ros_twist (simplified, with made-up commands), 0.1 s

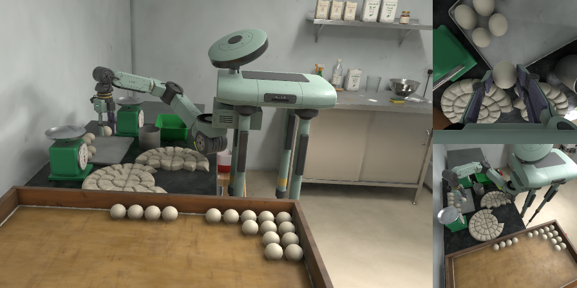R 694 -41 145, -1 1 -100, -53 -85 0, 44. Base. Camera 216 1521 717, -1 -93 -36, -100 -1 6

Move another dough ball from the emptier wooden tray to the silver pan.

twist: {linear: {x: 0.161, y: -0.179, z: -0.036}, angular: {x: 0.02, y: -0.02, z: -0.51}}
gripper: {position: 0.044}
cmd_vel: {linear: {x: 0.000, y: 0.000}, angular: {z: 0.00}}
